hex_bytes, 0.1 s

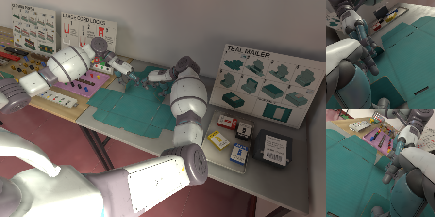R -73 699 748, -25 96 12, -88 -27 38, 34, tips 23 21 139, 23 96 142, 8 54 93. L -200 706 809, 22 97 -9, -89 24 38, 35, tips 23 -20 139, 23 -96 142, 8 -54 89. Base. Camera 1548, -2 74 67, 100 3 0

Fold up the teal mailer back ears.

8037D97F881980C7FEB598008008008008008008008008008027E17E4800800800B55800800800800800800800807815800800800
